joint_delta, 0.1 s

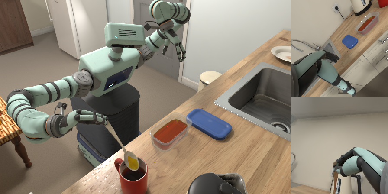R joints 96 110 -56 80 16 37 108, 662 -428 204, 63 74 -26, 52 -14 84, 0, tips 14 34 104, 20 42 105, 7 43 105. L joints 169 62 -86 100 145 -117 112, 503 65 164, 0 0 -100, -100 0 0, 81, tips 13 10 103, 18 -89 104, 3 -90 105. Torso joints 33. Camera 1048 -659 616, -56 57 -60, 71 70 0

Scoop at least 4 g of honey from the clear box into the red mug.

R603448462413230558738501t503527486i495483491m497489494 L493501500505495506499500 T503
